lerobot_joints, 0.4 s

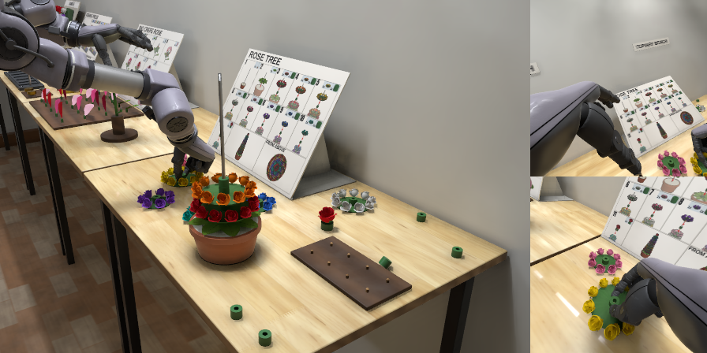R joints 14 -6 56 28 -47 -24, 485 -116 16, -19 31 -93, 95 30 -9, 2, tips 14 34 124, 21 59 126, 5 44 67, -11 40 59, -27 38 54. L joints -15 -7 117 43 -41 -30, 462 115 257, 45 -49 -75, -82 11 -56, 96, tips 15 12 123, 26 -105 124, 5 -106 125, -16 -106 122, -40 -102 103. Torso joints 587. Base. Camera 52 -1120 468, 51 77 -39, 83 -55 0
{"right_j1.pos": 14.2, "right_j2.pos": -5.8, "right_j3.pos": 56.4, "right_j4.pos": 27.6, "right_j5.pos": -47.0, "right_j6.pos": -24.1, "right_grip.pos": 3, "right_thumb_x.pos": 13.9, "right_thumb_y.pos": 33.7, "right_thumb_z.pos": 124.1, "right_index_x.pos": 21.5, "right_index_y.pos": 58.6, "right_index_z.pos": 125.6, "right_middle_x.pos": 5.0, "right_middle_y.pos": 43.5, "right_middle_z.pos": 66.9, "right_ring_x.pos": -11.5, "right_ring_y.pos": 40.2, "right_ring_z.pos": 58.9, "right_little_x.pos": -27.1, "right_little_y.pos": 37.6, "right_little_z.pos": 54.1, "left_j1.pos": -15.3, "left_j2.pos": -7.2, "left_j3.pos": 117.2, "left_j4.pos": 43.3, "left_j5.pos": -41.1, "left_j6.pos": -29.9, "left_grip.pos": 100, "left_thumb_x.pos": 15.0, "left_thumb_y.pos": 12.0, "left_thumb_z.pos": 123.1, "left_index_x.pos": 25.9, "left_index_y.pos": -105.5, "left_index_z.pos": 124.4, "left_middle_x.pos": 5.0, "left_middle_y.pos": -106.2, "left_middle_z.pos": 125.3, "left_ring_x.pos": -16.1, "left_ring_y.pos": -106.3, "left_ring_z.pos": 121.7, "left_little_x.pos": -39.7, "left_little_y.pos": -102.1, "left_little_z.pos": 103.2, "t1.pos": 587.1, "forward.pos": 0.0, "left.pos": 0.0, "turn_left.pos": 0.0}

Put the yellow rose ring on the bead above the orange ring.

{"right_j1.pos": 13.8, "right_j2.pos": -5.8, "right_j3.pos": 57.5, "right_j4.pos": 27.2, "right_j5.pos": -47.6, "right_j6.pos": -23.7, "right_grip.pos": 0, "right_thumb_x.pos": 16.9, "right_thumb_y.pos": 42.7, "right_thumb_z.pos": 122.1, "right_index_x.pos": 20.5, "right_index_y.pos": 50.3, "right_index_z.pos": 122.4, "right_middle_x.pos": 5.0, "right_middle_y.pos": 44.6, "right_middle_z.pos": 63.2, "right_ring_x.pos": -11.6, "right_ring_y.pos": 42.0, "right_ring_z.pos": 56.4, "right_little_x.pos": -27.3, "right_little_y.pos": 39.3, "right_little_z.pos": 51.1, "left_j1.pos": -15.4, "left_j2.pos": -7.2, "left_j3.pos": 117.2, "left_j4.pos": 43.3, "left_j5.pos": -41.1, "left_j6.pos": -29.9, "left_grip.pos": 100, "left_thumb_x.pos": 15.0, "left_thumb_y.pos": 11.9, "left_thumb_z.pos": 123.1, "left_index_x.pos": 25.9, "left_index_y.pos": -105.4, "left_index_z.pos": 124.4, "left_middle_x.pos": 5.0, "left_middle_y.pos": -106.2, "left_middle_z.pos": 125.3, "left_ring_x.pos": -16.1, "left_ring_y.pos": -106.3, "left_ring_z.pos": 121.7, "left_little_x.pos": -39.7, "left_little_y.pos": -102.0, "left_little_z.pos": 103.2, "t1.pos": 587.2, "forward.pos": 0.0, "left.pos": -0.2, "turn_left.pos": 0.0}
